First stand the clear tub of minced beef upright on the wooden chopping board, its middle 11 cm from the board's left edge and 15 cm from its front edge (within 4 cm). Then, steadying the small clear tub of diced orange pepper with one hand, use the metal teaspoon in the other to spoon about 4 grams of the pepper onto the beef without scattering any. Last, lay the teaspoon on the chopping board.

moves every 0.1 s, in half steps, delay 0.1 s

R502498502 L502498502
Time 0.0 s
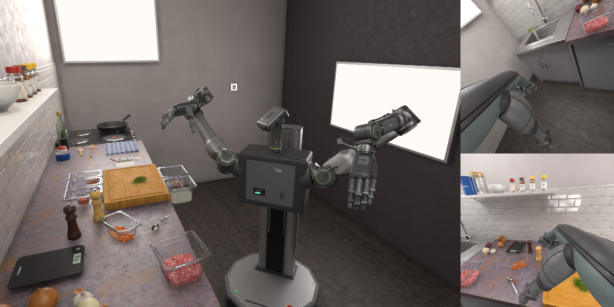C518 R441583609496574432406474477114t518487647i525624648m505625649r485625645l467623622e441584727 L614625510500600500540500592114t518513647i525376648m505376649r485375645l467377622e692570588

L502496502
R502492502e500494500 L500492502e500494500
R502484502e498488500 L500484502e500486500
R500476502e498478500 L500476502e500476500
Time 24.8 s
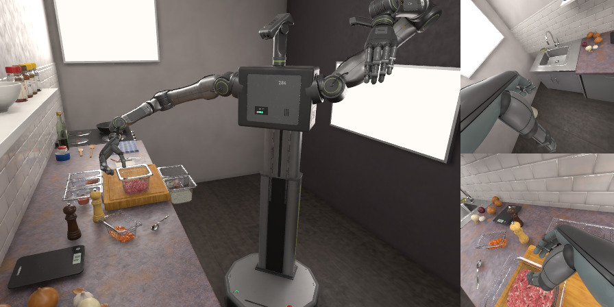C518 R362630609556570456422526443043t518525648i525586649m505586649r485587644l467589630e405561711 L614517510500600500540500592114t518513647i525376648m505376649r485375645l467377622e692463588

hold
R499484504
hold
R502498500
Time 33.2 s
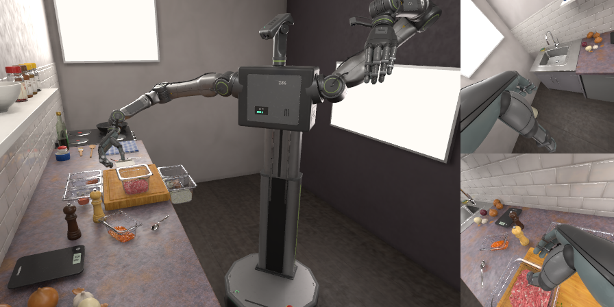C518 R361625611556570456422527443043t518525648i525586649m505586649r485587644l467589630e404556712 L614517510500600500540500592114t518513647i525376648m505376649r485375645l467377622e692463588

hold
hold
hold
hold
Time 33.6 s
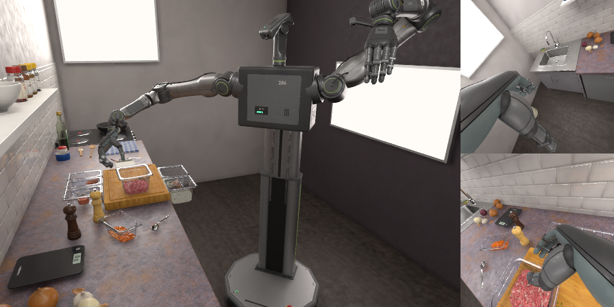C518 R361625611556570456422527443043t518525648i525586649m505586649r485587644l467589630e404556712 L614517510500600500540500592114t518513647i525376648m505376649r485375645l467377622e692463588

hold
hold
hold
hold
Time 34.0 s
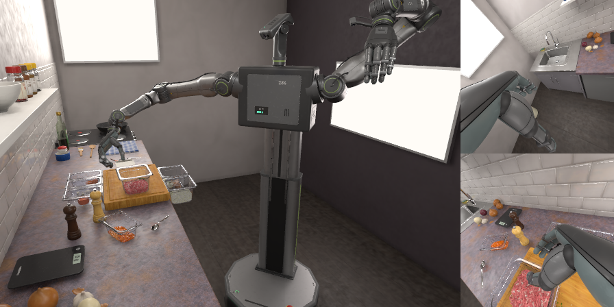C518 R361625611556570456422527443043t518525648i525586649m505586649r485587644l467589630e404556712 L614517510500600500540500592114t518513647i525376648m505376649r485375645l467377622e692463588

hold
hold
hold
hold
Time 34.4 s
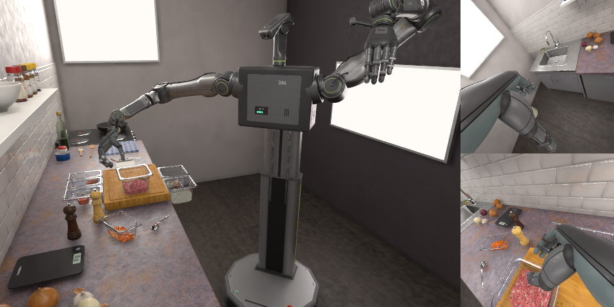C518 R361625611556570456422527443043t518525648i525586649m505586649r485587644l467589630e404556712 L614517510500600500540500592114t518513647i525376648m505376649r485375645l467377622e692463588

hold
hold
hold
hold
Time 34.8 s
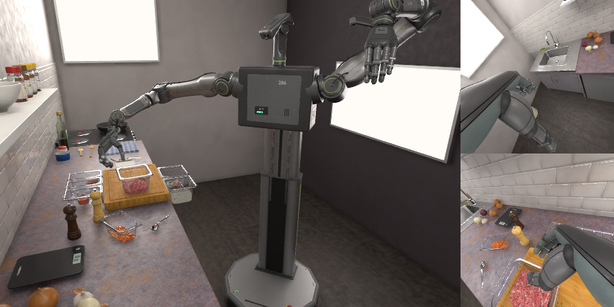C518 R361625611556570456422527443043t518525648i525586649m505586649r485587644l467589630e404556712 L614517510500600500540500592114t518513647i525376648m505376649r485375645l467377622e692463588

hold
hold
hold
hold
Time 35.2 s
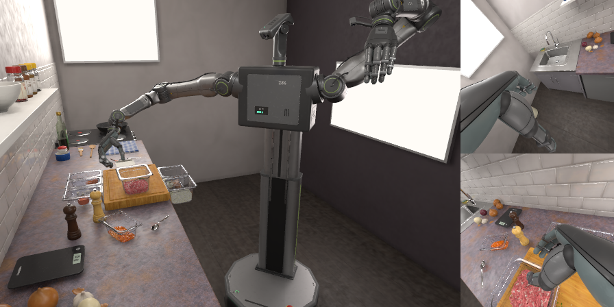C518 R361625611556570456422527443043t518525648i525586649m505586649r485587644l467589630e404556712 L614517510500600500540500592114t518513647i525376648m505376649r485375645l467377622e692463588

hold
hold
hold
hold
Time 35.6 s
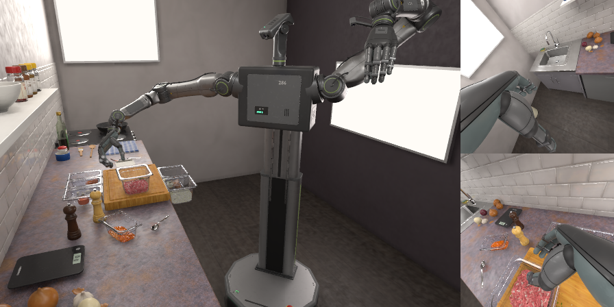C518 R361625611556570456422527443043t518525648i525586649m505586649r485587644l467589630e404556712 L614517510500600500540500592114t518513647i525376648m505376649r485375645l467377622e692463588

hold
hold
hold
hold
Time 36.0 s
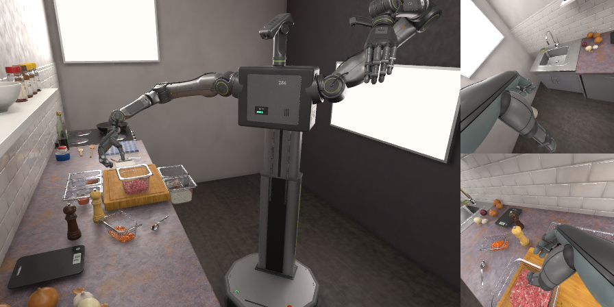C518 R361625611556570456422527443043t518525648i525586649m505586649r485587644l467589630e404556712 L614517510500600500540500592114t518513647i525376648m505376649r485375645l467377622e692463588

hold
hold
hold
hold
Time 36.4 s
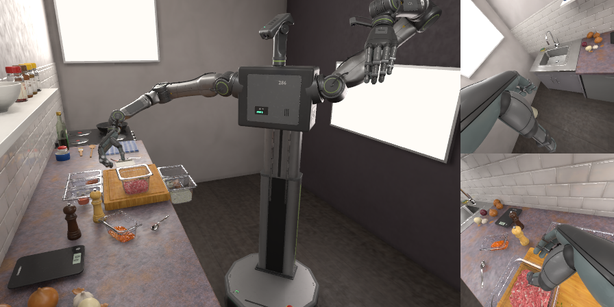C518 R361625611556570456422527443043t518525648i525586649m505586649r485587644l467589630e404556712 L614517510500600500540500592114t518513647i525376648m505376649r485375645l467377622e692463588

hold
hold
hold
hold
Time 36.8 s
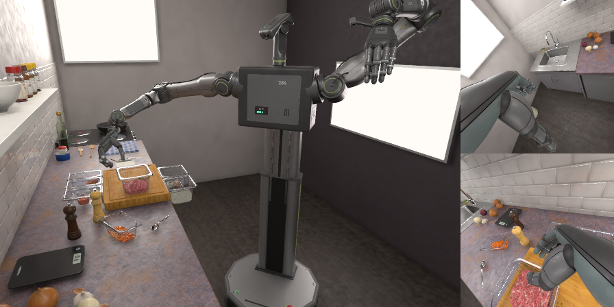C518 R361625611556570456422527443043t518525648i525586649m505586649r485587644l467589630e404556712 L614517510500600500540500592114t518513647i525376648m505376649r485375645l467377622e692463588

hold
hold
hold
hold
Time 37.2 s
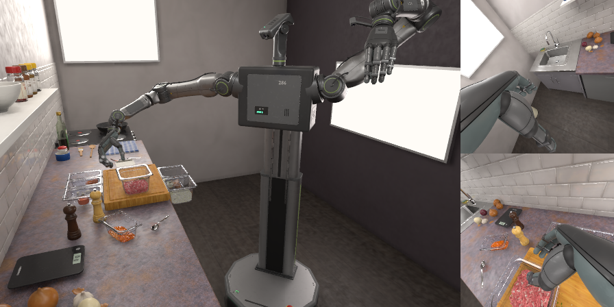C518 R361625611556570456422527443043t518525648i525586649m505586649r485587644l467589630e404556712 L614517510500600500540500592114t518513647i525376648m505376649r485375645l467377622e692463588

hold
hold
hold
hold
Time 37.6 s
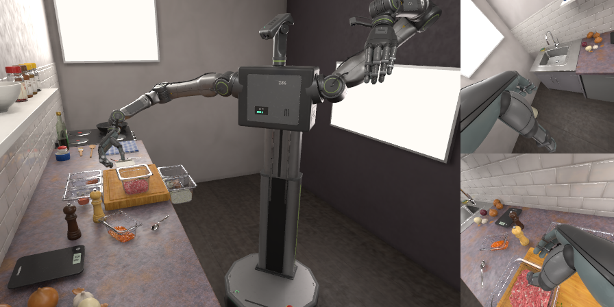C518 R361625611556570456422527443043t518525648i525586649m505586649r485587644l467589630e404556712 L614517510500600500540500592114t518513647i525376648m505376649r485375645l467377622e692463588

hold
hold
hold
hold
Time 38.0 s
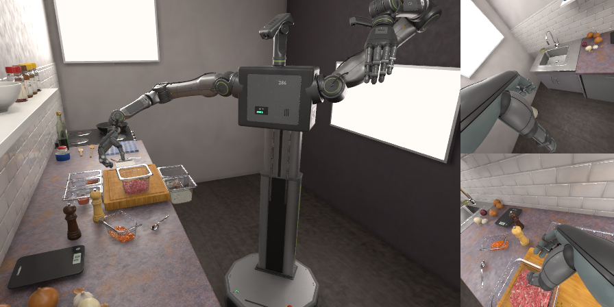C518 R361625611556570456422527443043t518525648i525586649m505586649r485587644l467589630e404556712 L614517510500600500540500592114t518513647i525376648m505376649r485375645l467377622e692463588

hold
hold
hold
hold
